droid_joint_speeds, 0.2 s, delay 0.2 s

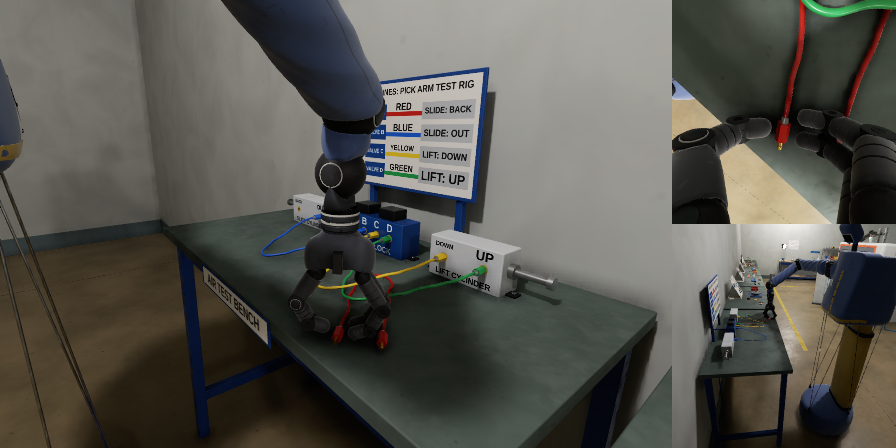R joints 86 78 -114 109 -63 -10 161, 546 -594 7, 0 0 -100, 73 -68 0, 29, tips 0 -27 158, 15 25 160, -15 25 160. Torso joints 846. Base. Camera 201 -1026 336, 60 76 -25, 79 -62 0

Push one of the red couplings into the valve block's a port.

[0.00, 0.00, 0.00, 0.00, -0.01, 0.00, 0.00, 0.87, 0.000, 0.010, 0.000, 0.000, -0.012, 0.000, 0.000, -0.012, 0.000, 0.000, 0.000, 0.000, 0.00]
